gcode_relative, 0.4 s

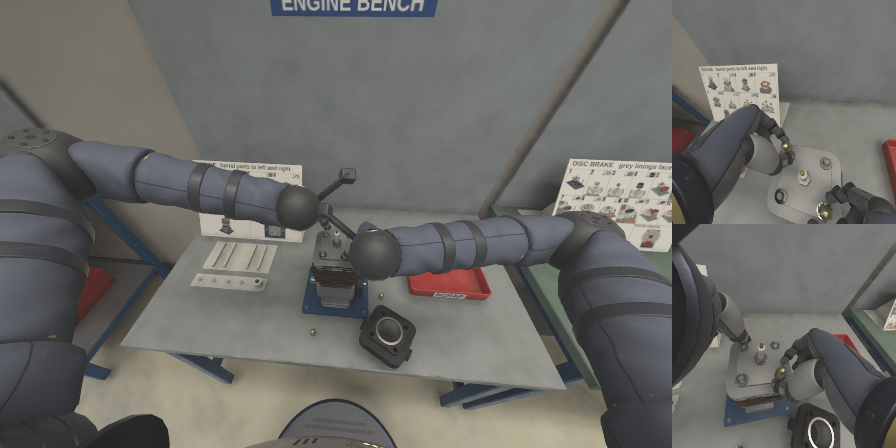R 463 3 275, 20 36 -91, 88 -48 0, 14, tips 15 26 124, 15 67 125, 7 43 74, -10 40 66, -22 39 59. L 530 69 295, 22 -34 -91, -84 -54 0, 5, tips 14 -32 124, 16 -59 125, 6 -45 63, -10 -43 56, -22 -42 51. Base. Head 5 46. Camera 131 8 703, 70 6 -72, 8 -100 0

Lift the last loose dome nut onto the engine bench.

T1 G91 G1 X-0.2 Y0.0 Z-3.7 A0.0 B0.1 C-1.5 S13.9
T2 G91 G1 X0.0 Y0.0 Z0.0 A0.0 B0.0 C0.0 S0.0
